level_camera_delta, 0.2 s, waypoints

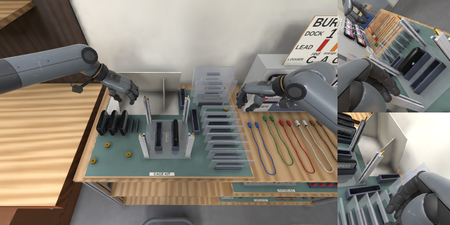R 291 452 387, 0 100 0, -64 0 77, 13, tips 17 32 124, 25 61 125, 6 61 125, -14 62 121. L -179 472 441, -1 99 16, -100 -2 7, 33, tips 17 -22 123, 26 -72 125, 6 -72 125, -15 -72 121. Base. Head -1 52. Camera 715, 0 78 62, 100 0 0

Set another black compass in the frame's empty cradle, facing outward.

R500500500500500500501t500500500i500500500m500499500r500500500 L471509507502500499499t500500500i500500500m500501500r500500500 B500500500
